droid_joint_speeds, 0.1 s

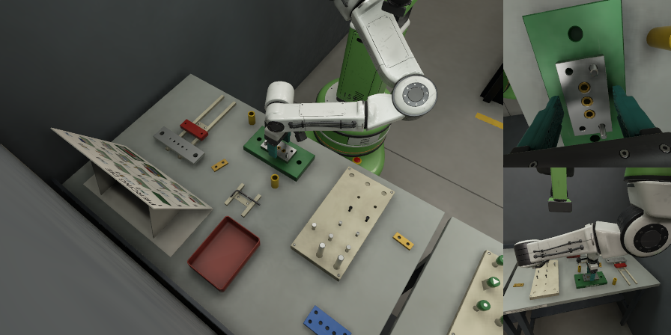R joints -70 69 116 123 -58 -81 28, 609 10 55, 0 0 -100, 100 3 0, 65. Torso joints 534. Base. Camera 1155 396 993, -38 -37 -85, -62 79 -6

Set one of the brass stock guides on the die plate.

[-0.42, 0.18, -0.14, 0.02, -0.22, 0.00, -0.09, 0.21, 0.000, 0.000, 0.000, 0.00]
